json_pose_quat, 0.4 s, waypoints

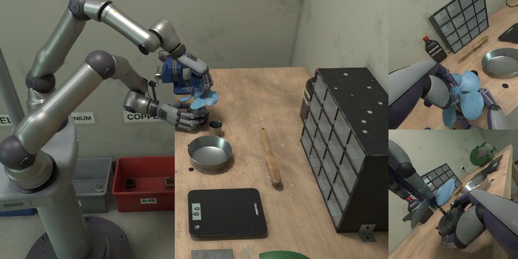R 619 -9 40, 96 17 -21, 19 -98 11, 71, tips 17 9 137, 26 95 138, 6 97 138, -15 92 134. L 617 -8 131, 1 -11 -99, -95 29 -4, 19, tips 16 -39 137, 25 -75 137, 6 -73 137, -11 -27 70. Camera 445 -1149 896, 11 77 -63, 99 -15 0
{"right": {"position": [0.619, -0.009, 0.040], "rotation": [0.021, -0.770, -0.109, -0.628], "gripper": 0.071, "thumb": [0.017, 0.009, 0.137], "index": [0.026, 0.095, 0.138], "middle": [0.006, 0.097, 0.138], "ring": [-0.015, 0.092, 0.134]}, "left": {"position": [0.617, -0.008, 0.131], "rotation": [0.029, 0.592, -0.804, 0.048], "gripper": 0.019, "thumb": [0.016, -0.039, 0.137], "index": [0.025, -0.075, 0.137], "middle": [0.006, -0.073, 0.137], "ring": [-0.011, -0.027, 0.070]}}

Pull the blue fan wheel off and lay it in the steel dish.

{"right": {"position": [0.619, -0.010, 0.055], "rotation": [0.021, -0.770, -0.108, -0.628], "gripper": 0.056, "thumb": [0.019, 0.048, 0.129], "index": [0.025, 0.072, 0.135], "middle": [0.005, 0.083, 0.135], "ring": [-0.016, 0.087, 0.133]}, "left": {"position": [0.617, -0.008, 0.156], "rotation": [0.028, 0.592, -0.804, 0.049], "gripper": 0.004, "thumb": [0.021, -0.075, 0.119], "index": [0.023, -0.055, 0.131], "middle": [0.005, -0.056, 0.130]}}
